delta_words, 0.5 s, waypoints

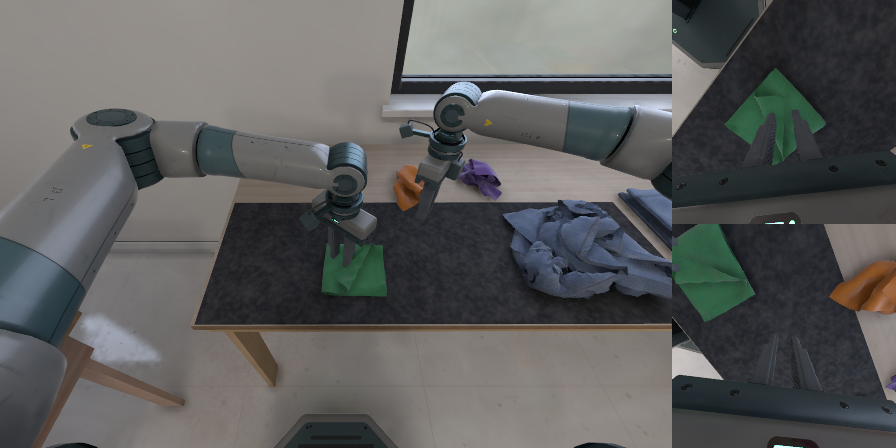R 218 500 478, 0 100 -4, 60 3 80, 20. L 12 550 375, -2 100 1, -78 -2 63, 26. Base. Head 0 49. Camera 626, 0 76 66, 100 0 0

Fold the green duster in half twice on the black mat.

R right 9 up 6 away 4 tipaway 2 ccw 7 L left 16 up 2 away 7 tipnear 1 cw 5 tipright 1
